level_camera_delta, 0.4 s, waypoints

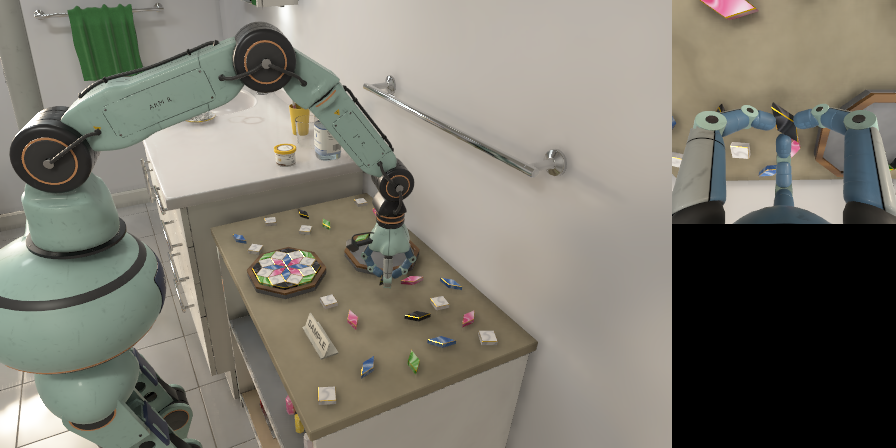R 111 688 921, 1 100 0, 12 0 99, 22, tips 0 -19 132, 18 10 132, -15 8 132. Base. Camera 732, 0 51 86, 100 1 0

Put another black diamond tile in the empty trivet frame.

R548498601500450497485t500503498i492496496m505500498 B500500500
